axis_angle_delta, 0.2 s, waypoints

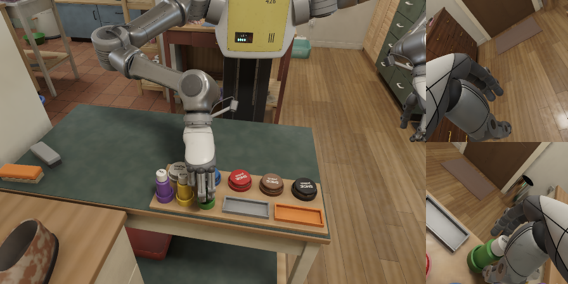R 743 -164 877, 2 0 -100, 100 5 2, 49, tips 13 18 134, 26 83 135, 7 84 135, -11 44 69. L 565 401 922, 0 0 -100, -100 -9 0, 42, tips 14 -21 134, 25 -80 135, 7 -80 135, -12 -81 131. Base. Camera 1193 -137 1376, -78 -2 -63, -2 100 0

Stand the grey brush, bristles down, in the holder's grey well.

right gripper: 5.1; thumb: 0.0 -0.1 0.0; index: 0.0 0.0 0.0; middle: 0.0 0.1 0.0; ring: 0.0 0.0 0.2
left position: 0.0 0.0 0.0; gripper: 4.3; thumb: 0.0 0.0 0.0; index: 0.0 0.1 0.0; middle: 0.0 0.0 0.0; ring: 0.0 -0.1 0.0
